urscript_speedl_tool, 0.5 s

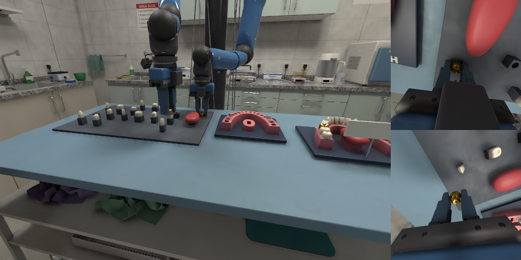R -83 154 535, 0 100 0, 47 0 89, 24. L 27 227 738, 1 100 0, -99 1 15, 24. Base. Camera 1151, 0 38 92, 100 0 0

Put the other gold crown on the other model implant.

speedl(in_tool([0.000, 0.000, 0.000, 0.00, 0.00, 0.00]), a=5) # right
rq_move(253) # right
speedl(in_tool([0.000, 0.000, -0.091, 0.00, 0.00, 0.00]), a=5) # left
rq_move(253) # left
set_base([0.000, 0.000, 0.000])
